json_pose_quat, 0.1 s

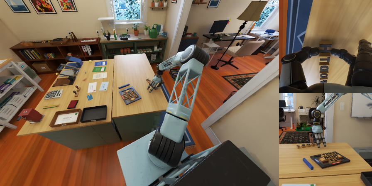R 678 -407 21, -1 6 -100, -5 100 6, 32, tips 0 -29 157, 30 109 169, 0 26 160, -30 100 173. Camera 11 167 845, 60 -31 -74, -45 -89 0
{"arm": {"position": [0.678, -0.407, 0.021], "rotation": [0.003, 0.023, -0.999, -0.030], "gripper": 0.032, "thumb": [0.000, -0.029, 0.157], "index": [0.030, 0.109, 0.169], "middle": [0.000, 0.026, 0.160], "ring": [-0.030, 0.100, 0.173]}}

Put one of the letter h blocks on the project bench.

{"arm": {"gripper": 0.036, "thumb": [0.000, -0.032, 0.157], "index": [0.030, 0.109, 0.170], "middle": [0.000, 0.028, 0.160]}}
